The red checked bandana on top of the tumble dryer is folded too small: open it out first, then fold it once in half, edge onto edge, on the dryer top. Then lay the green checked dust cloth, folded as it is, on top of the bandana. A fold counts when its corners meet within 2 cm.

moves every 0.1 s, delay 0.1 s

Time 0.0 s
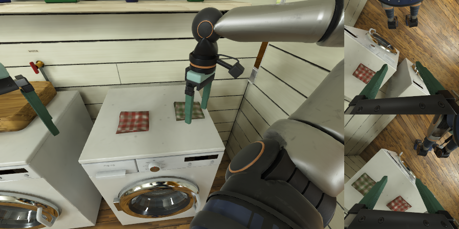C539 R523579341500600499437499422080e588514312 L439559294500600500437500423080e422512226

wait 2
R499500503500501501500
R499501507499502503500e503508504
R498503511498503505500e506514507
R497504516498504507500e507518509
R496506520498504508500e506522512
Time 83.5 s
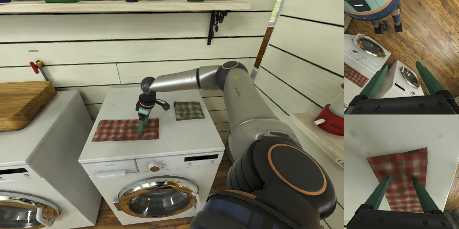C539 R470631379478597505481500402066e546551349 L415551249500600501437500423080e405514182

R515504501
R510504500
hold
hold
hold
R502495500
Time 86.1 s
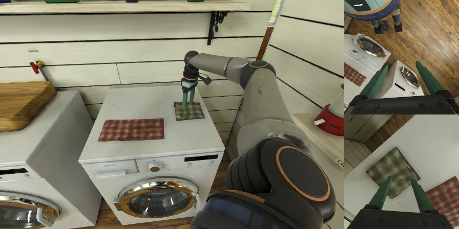C539 R524620407500600501441501419051e562550346 L415551249500600501437500423080e405514182

R504526516502500502500
R502520510
R501515504
R500510501
R500506500
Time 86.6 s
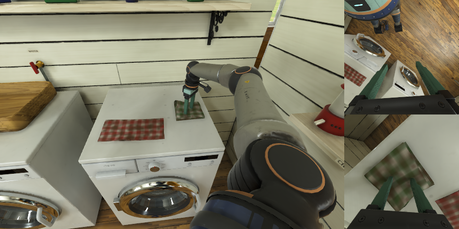C539 R526631413498600502441500419049e555554348 L415551249500600501437500423080e405514182

hold
R500506500
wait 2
R500504496
R501503491
R502503479
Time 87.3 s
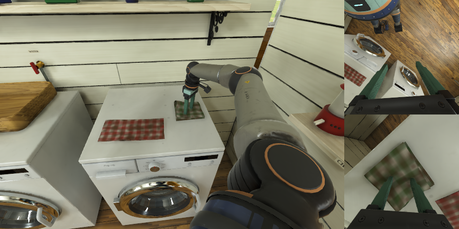C539 R526631413498600503441501419049e556554348 L415552249500600501437500423080e405514182

R503503467
R503503461
R503503459
R504503458
R504503457
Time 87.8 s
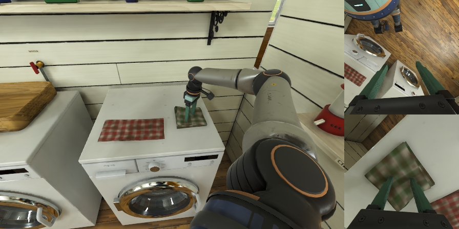C539 R527631397498600504441501419049e573554341 L415551249500600501437500423080e405514182

R504503456
R503503457
R503503459e519510482
R504503461
R503503463
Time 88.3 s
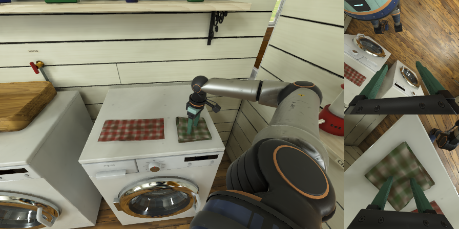C539 R528631375498600504441502419049e587559331 L415551249500600500437500423080e405514182

R503503466
R503503470
R503503474
R502503478
R502503484
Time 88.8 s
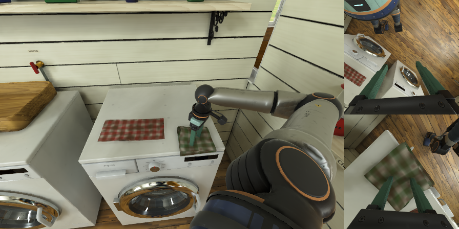C539 R529631359498600503441501419049e594562324 L415551249500600501437500423080e405514182

R502503491
R501503495
hold
hold
hold
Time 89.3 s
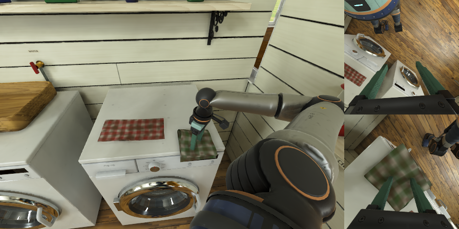C539 R530631355498600503441501419050e595562322 L415551249500600501437500423080e405514182

R496487493502500497528
R491471486506500493500
R483468478513500489500
R478474472518500486500
R477487471518501485500
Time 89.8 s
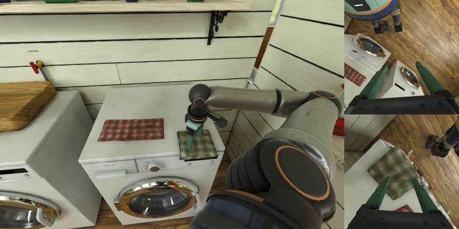C539 R525621349507599513442515420068e591560327 L415551249500600500437500423080e404514182

R477496472518501486500
R480506473517501486500e412482542
R484515478517501486500e402494529
R487521483518501486500e400507515
R491526488518501485500e405515501
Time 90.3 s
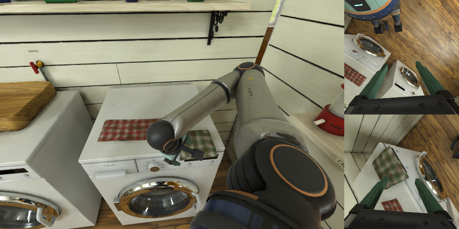C539 R514622334535580549453560435078e539553350 L415551249500600500437500423080e405514182

R495522494516500487500e424513491
R497511498509500494500
R499503499502500499500
hold
R500500500
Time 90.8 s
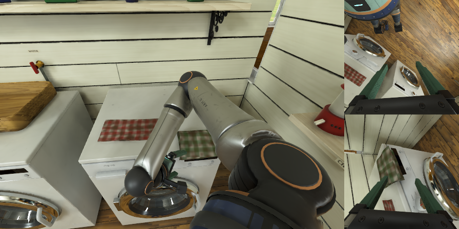C539 R512629331545563563463577448078e519557347 L415551249500600501437500423080e404514182

hold
hold
R503507505
R507513511
R510513515
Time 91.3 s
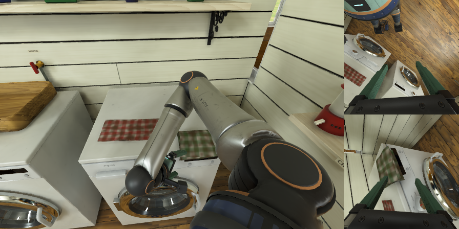C539 R513631333545564562463577448078e522558348 L415551249500600501437500423080e405514182

R512510517
R513507518
R512505517
R511503516e518492503
R511501516
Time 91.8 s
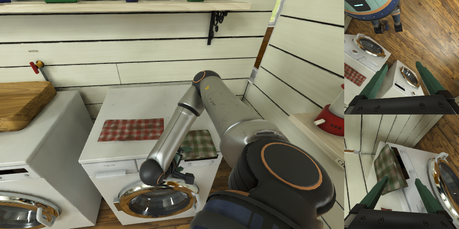C539 R518635341545564562463577448078e530557349 L415551249500600501437500423080e404514182

R510500514
R508500511500500500487
R504498505
R500496500501500500478
R498495497
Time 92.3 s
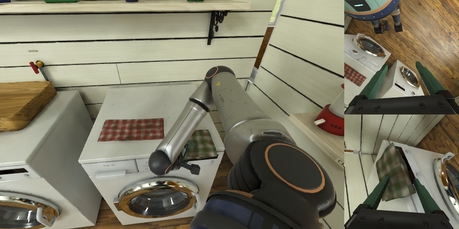C539 R523635347545564562463577448065e538554349 L415551249500600501437500423080e405514182

R497495496500500500490
R497496496500500500490
R497496496500500500490
R497496496500500500490
R497496496499500500490
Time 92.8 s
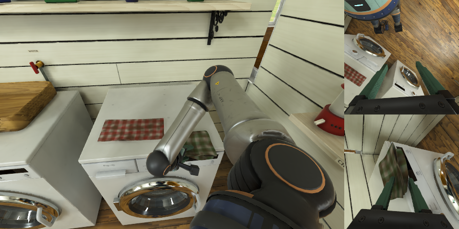C539 R522633346545563563463577449038e537554350 L415551249500600501437500423080e405514182

R497496496499500500490
R497496496500500500490
R497496496500500500490
R497495496500500500491
R498494498500500500493
